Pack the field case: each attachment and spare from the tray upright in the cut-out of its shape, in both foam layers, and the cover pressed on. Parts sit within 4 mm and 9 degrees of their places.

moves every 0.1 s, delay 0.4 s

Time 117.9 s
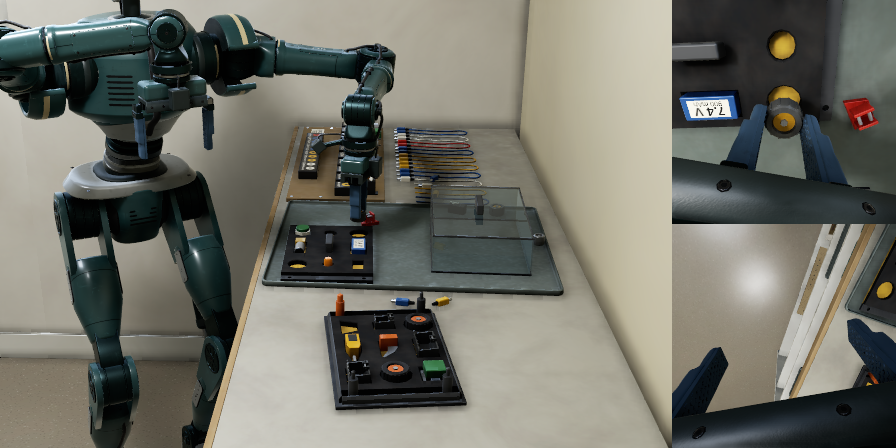C522 R430633658500600500588500547110e355588657 L512681709499600500529500596032e523620784

L502517501e500500499
L501517500e500500498
L500511499e500502499
L500509500
L500508500
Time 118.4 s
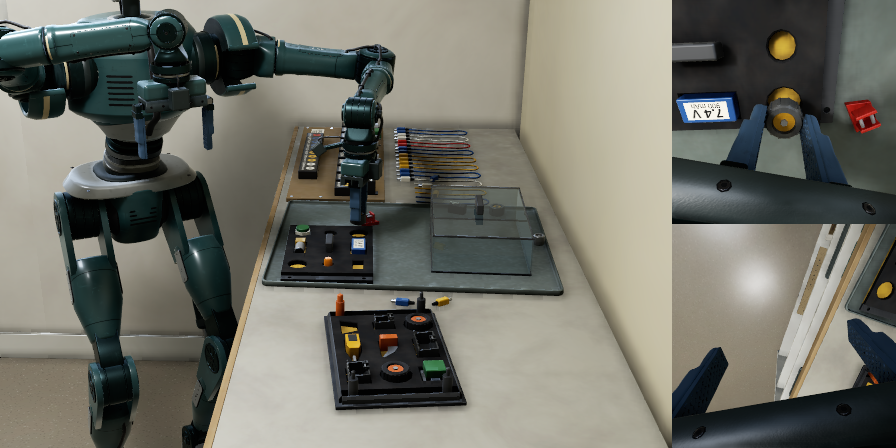C522 R430633658500600500588500547110e355588657 L513684710499600500529500596032e523621784

L500507500
L500506500
hold
L500501500
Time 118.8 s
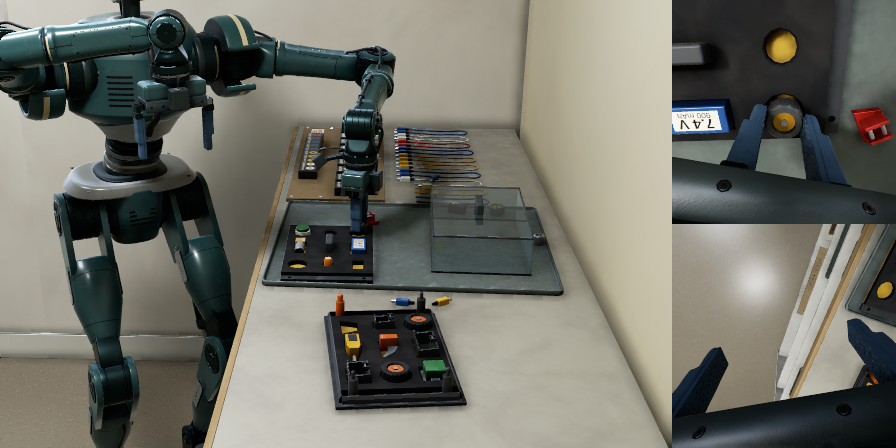C522 R430633657500600500588500547110e355588657 L513689710500600500529500596032e523622783

hold
hold
L500500500500500500517
L500499500
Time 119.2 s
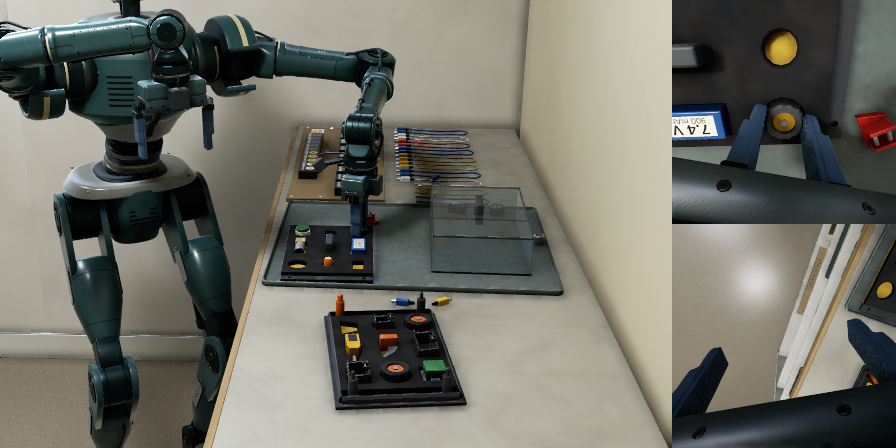C522 R430633658500600500588500547110e355588657 L513691710500600500529500596032e523622783

L500498500
L500495500
L502484501500501500500
L506472504500503500500
L516468512500511500500
L528470520500519500500
